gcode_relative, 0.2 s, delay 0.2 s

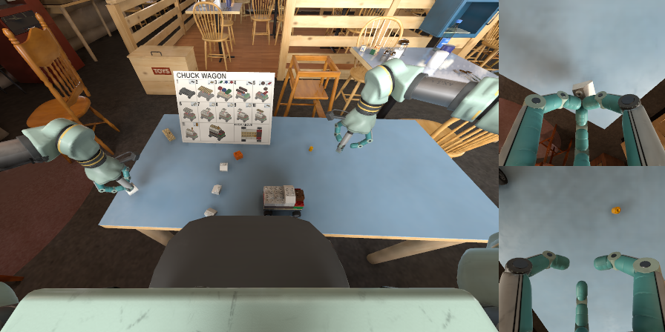R 535 -344 849, 0 0 -100, 73 -69 0, 40, tips 0 -28 133, 24 14 133, -25 14 133. L 407 440 768, 0 0 -100, -45 -89 0, 4, tips 0 10 132, 9 -5 132, -8 -5 132. Base. Head 0 52. Camera 101 1 1282, 62 0 -79, 0 -100 0

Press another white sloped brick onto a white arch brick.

T2 G91 G1 X-2.0 Y-19.3 Z20.9 A0.0 B-0.1 C-3.1 S0.0
